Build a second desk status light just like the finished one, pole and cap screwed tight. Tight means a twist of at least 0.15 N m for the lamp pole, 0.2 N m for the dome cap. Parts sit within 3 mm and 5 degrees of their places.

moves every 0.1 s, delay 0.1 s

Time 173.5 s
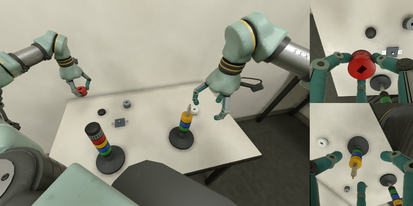C544 R552584332497600503424500435081t500452646i542524646m458524647e603541286 L406606383500600501577500564044t500530646i525485646m473485646e383551316 E528545

R526504477504482502500 L542465494499495500500
R524505479504482502500 L543467491500495500500
R521506481504482502500 L543469490500495500500
R518507484504482502500 L544471489500494500500
R515507486504482502500 L545472489500494500500
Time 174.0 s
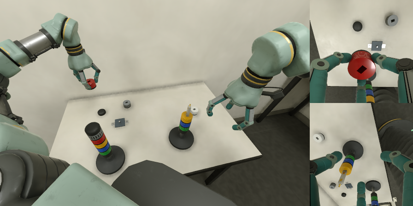C545 R562587324493599507443502418081t500452646i542524646m458524647e616545275 L424593380500600500572500569044t500530646i525485646m473485646e387547320 E528545

R510507489505482502500 L547474488500494500500
R506509491505482502500 L547476488500494500500
R503511492506482502500 L548478486500494500500
R503514493507482502500 L547479484500494500500
R503516493507483502500 L548480483499494499500t500483493i479514490e523488518
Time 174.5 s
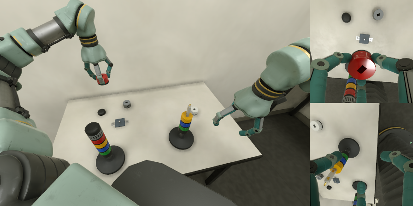C544 R566591320488598512466507406081t500452646i542524646m458524647e623549268 L443583375499600501565500576044t500530646i525485646m473485646e394543327 E528545

R503519494508483502500e511523485 L548481483499494499500
R502520495508483502500 L549483484499494500500e528487519
R502522495509483503500 L549486484500494500500
R502522496509484503500 L549488484500494500500
R502523496509484502500 L549492484500493499500
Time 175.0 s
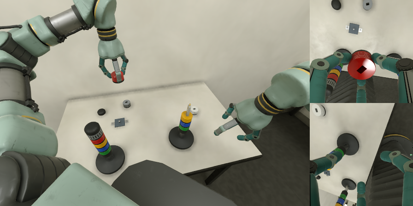C545 R566599318480596520490518402081t500452646i542524646m458524647e627557261 L463575369500600500559500581044t500529646i525485646m473485646e404538335 E528545

R501525496509485502500 L550495484500494500500
R501524496510485501500 L551495485500494500500
R501525496510485502500 L551496485500494500500
R501524496511484501500 L550496485500494499500
R501524497511484501500 L549496484500494499500
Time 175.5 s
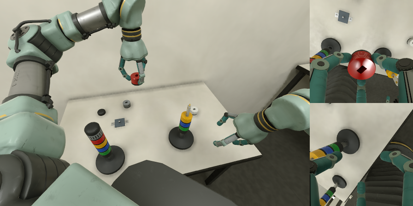C545 R567610317473592528511532406081t500452646i542524646m458524647e631567253 L484574363499600500551500586044t500529646i525486646m473485646e419536343 E528545

R501524498511485500500 L549495484500494499500
R499524499511485500500 L549496483500494500500
R497523499511486500500 L549497484500494500500
R495522501512486500500 L549498484500494500500
R494522503512486500500 L548498484500494499500
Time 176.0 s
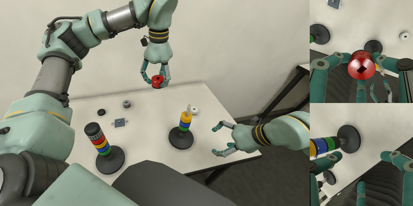C545 R566620317465587535531546417081t500452646i542524646m458524647e632576245 L505573356499600500543500590044t500529646i525486646m473485646e437535349 E528545

R493523506513486499500 L548498484500494499500
R491523507512486499500 L548499484500495499500
R490522507512487499500 L546499485500495500500e550503500
R490521507511488499500 L543499485500495500500
R490518506510490499500 L536498487500496500500
